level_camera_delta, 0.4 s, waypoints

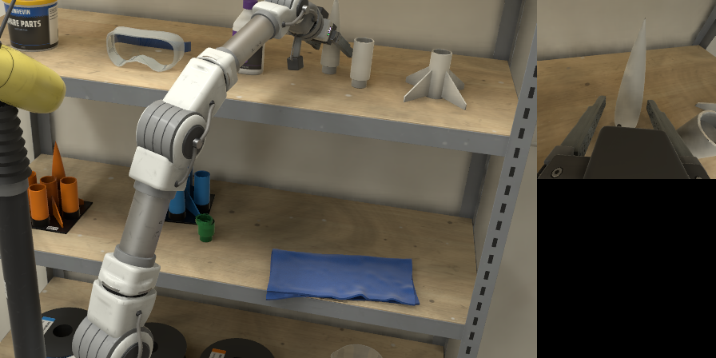R 160 456 1445, 45 53 72, 85 0 -53, 66. Camera 930, 3 47 88, 100 -6 0

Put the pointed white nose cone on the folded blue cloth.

R500500500500500500446
